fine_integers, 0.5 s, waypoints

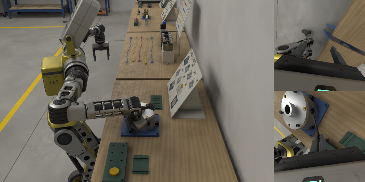R 288 -414 120, 14 47 -87, 44 -82 -37, 5. L 234 358 164, 0 0 -100, 100 -7 0, 80. Base. Camera 51 -1472 912, 20 85 -48, 97 -24 -2
28788,-41351,12019,-26098,-5653,-3396,539,23368,35830,16449,-22927,-21464,-21,8007,0,0,0

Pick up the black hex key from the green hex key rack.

31078,-34284,15169,-22485,644,-2226,30,23378,35834,16470,-22923,-21468,-20,8007,6,-3,-4
